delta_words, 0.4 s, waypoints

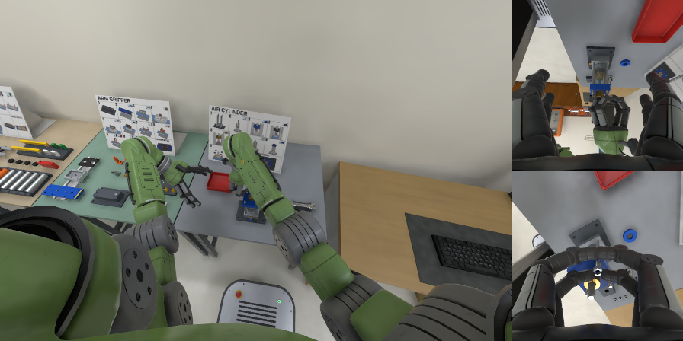R -53 672 396, 0 100 0, 56 0 83, 0, tips 18 -5 129, 18 4 129, -18 11 132, -18 -12 132. L -216 637 378, 64 76 -10, 15 0 99, 126, tips 18 74 147, 18 -74 147, -18 -74 147, -18 74 147. Base. Camera 839, 0 81 59, 100 0 0

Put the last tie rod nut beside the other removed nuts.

R right 4 up 12 away 4 cw 4t500517486i500473477m500467472r500533473 L right 0 B500500500
